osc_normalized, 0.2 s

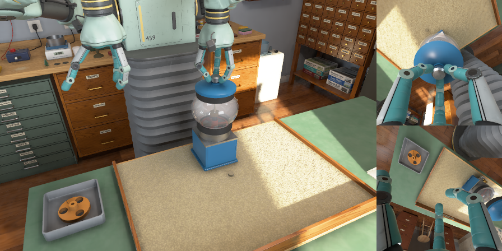R 497 -222 1136, 0 0 -100, -6 100 0, 83, tips 0 -102 136, 20 12 146, -20 11 146. L 457 61 1083, 0 0 -100, -5 -100 0, 23, tips 0 19 146, 17 -11 146, -18 -8 146. Base. Camera 1120 -246 1393, -80 26 -55, 33 94 -3

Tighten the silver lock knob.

[0.000, 0.000, 0.000, 0.000, 0.000, 0.000, -0.17, 0.000, 0.000, 0.000, 0.000, 0.000, 0.000, 0.000, 0.000, 0.000, -0.002, 0.001, 0.000, 0.000, 0.000, -0.006, 0.88, 0.000, -0.010, -0.003, -0.017, 0.014, -0.013, 0.021, 0.008, -0.010, 0.000, 0.000, 0.000]
